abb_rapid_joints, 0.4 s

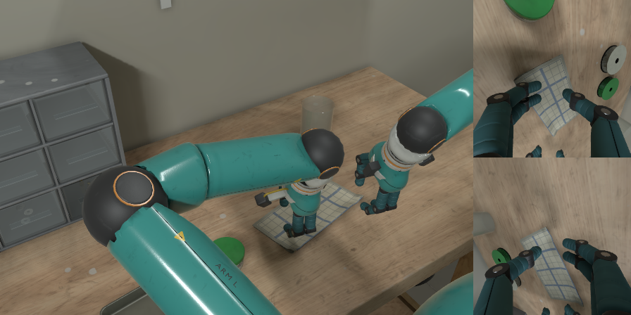R joints 144 72 -91 137 -91 83 108, 438 -142 62, 42 -8 -90, -88 20 -43, 32, tips 0 -25 145, 12 24 147, -12 24 146. L joints 143 56 -92 122 -92 71 86, 472 16 60, 40 -12 -91, 89 -19 42, 32, tips 0 25 146, 12 -24 147, -12 -24 146. Torso joints 354. Camera -51 435 715, 68 -40 -62, -52 -85 -2
T_ROB_R: MoveAbsJ [143.6,71.7,-91.5,136.8,-91.1,83.4,107.9], vmax, fine, tool0;
T_ROB_R: g_MoveTo 32.2;
T_ROB_R: Set_thumb [0.0,-25.1,145.4];
T_ROB_R: Set_index [11.5,24.1,146.6];
T_ROB_R: Set_middle [-11.5,24.3,146.5];
T_ROB_L: MoveAbsJ [143.5,55.6,-91.6,122.0,-91.5,71.5,86.4], vmax, fine, tool0;
T_ROB_L: g_MoveTo 32.1;
T_ROB_L: Set_thumb [0.0,24.8,145.8];
T_ROB_L: Set_index [11.5,-24.4,146.6];
T_ROB_L: Set_middle [-11.5,-24.4,146.2];
Set_torso [353.9];

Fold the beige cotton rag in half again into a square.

T_ROB_R: MoveAbsJ [144.7,64.9,-91.5,128.4,-82.6,85.8,120.7], vmax, fine, tool0;
T_ROB_R: g_MoveTo 32.6;
T_ROB_R: Set_thumb [0.0,-25.8,145.1];
T_ROB_R: Set_index [11.5,24.5,146.6];
T_ROB_R: Set_middle [-11.5,24.3,146.2];
T_ROB_L: MoveAbsJ [138.9,54.7,-88.5,109.4,-81.7,69.5,56.1], vmax, fine, tool0;
T_ROB_L: g_MoveTo 32.5;
T_ROB_L: Set_thumb [0.0,24.7,145.8];
T_ROB_L: Set_index [11.5,-24.5,146.5];
T_ROB_L: Set_middle [-11.5,-24.6,146.1];
